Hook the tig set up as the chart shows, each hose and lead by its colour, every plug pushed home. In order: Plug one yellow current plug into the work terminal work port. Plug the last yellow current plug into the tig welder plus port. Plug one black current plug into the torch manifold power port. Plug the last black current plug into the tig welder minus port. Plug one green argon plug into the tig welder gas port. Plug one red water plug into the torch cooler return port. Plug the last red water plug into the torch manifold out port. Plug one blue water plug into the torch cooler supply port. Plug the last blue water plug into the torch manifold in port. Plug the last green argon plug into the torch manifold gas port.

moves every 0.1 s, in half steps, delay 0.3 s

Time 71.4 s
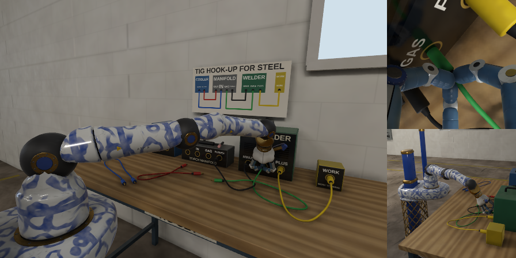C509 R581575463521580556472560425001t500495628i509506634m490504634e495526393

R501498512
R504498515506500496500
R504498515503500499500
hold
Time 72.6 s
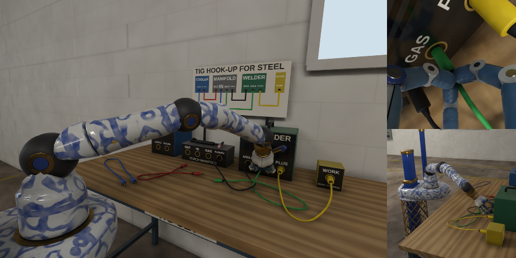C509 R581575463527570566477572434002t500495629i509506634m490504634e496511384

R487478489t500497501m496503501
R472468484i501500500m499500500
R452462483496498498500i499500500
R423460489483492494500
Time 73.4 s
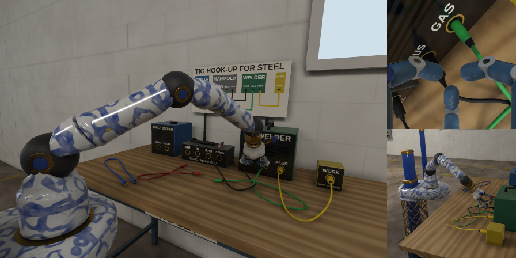C509 R568565461528573563482568429022t500481633i517510632m483509632e489494379

R382502518451472478500
R383506521453474477500
R387512521456474476500e403472562
R391518522456474476500e406484561
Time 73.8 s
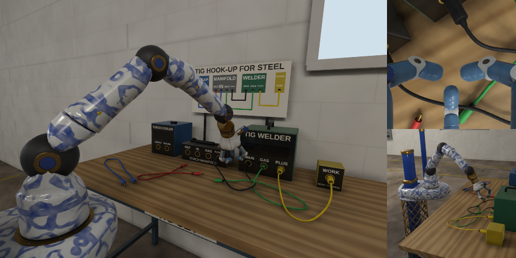C509 R544564462530585543506543410022t500481633i516510632m483509632e472477388

R396522522454474475500
R404526524453474473500
R413528522456474472500
R429532518462476473500
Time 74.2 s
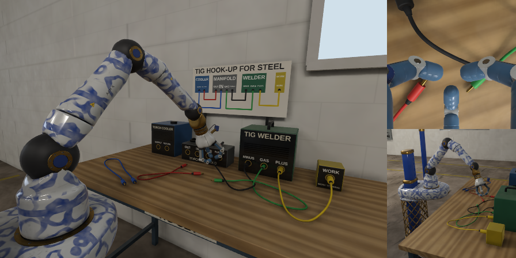C509 R521567466540589523529512405022t500481633i516510632m483509632e451470400

R444534515469480478500
R463536511480488486500
R483536507
R495524502
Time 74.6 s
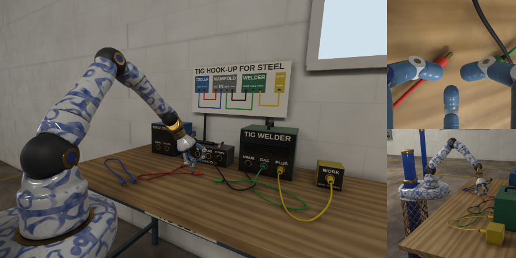C509 R505574469554584507544479413022t500481633i516510632m483509632e432472412

R500508500498500499500
hold
hold
R508508497
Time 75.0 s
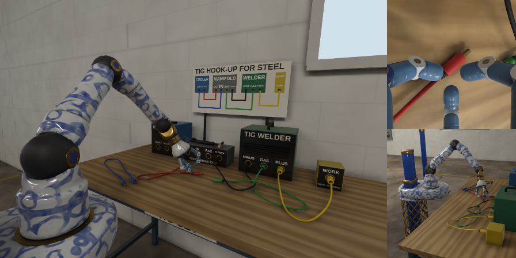C509 R501580470557582504546472416022t500481633i516510632m483509632e426477419

R514518494
R512524493
R504526495
R498524499
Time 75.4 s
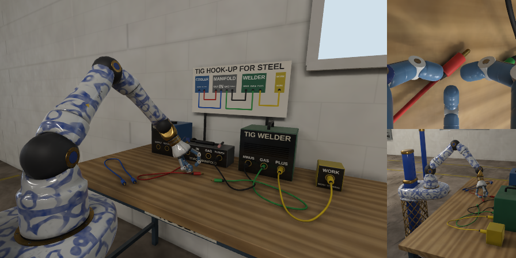C509 R502581470557582504546471416022t500481633i516510632m483509632e426478419

R498520499
R500512500
hold
hold
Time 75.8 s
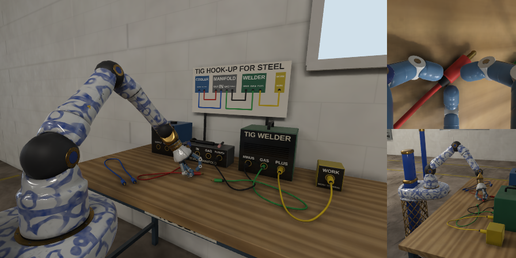C509 R503586469557582504546471416022t500481633i516510632m483509632e427481422

Rt500504500i496497500m504498500
hold
Rt500504500
Rt500504500i501500500m504497500
